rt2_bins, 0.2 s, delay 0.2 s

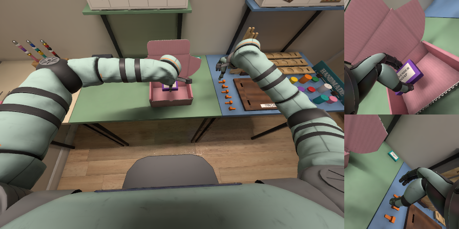R 576 -270 110, 0 0 -100, 100 -8 0, 49, tips 12 8 104, 18 70 105, 4 70 105. L 516 -14 104, 0 0 -100, -100 -2 0, 47, tips 12 -8 105, 18 -68 106, 3 -68 105. Base. Camera 129 -4 545, 45 -2 -89, -4 -100 1

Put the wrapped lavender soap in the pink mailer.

0 128 128 128 128 128 128 101 128 128 128 128 128 128 128 128 128 131 128 113 128 128 128 152 128 128 128 128 128 128 128 128 128 128 128 128
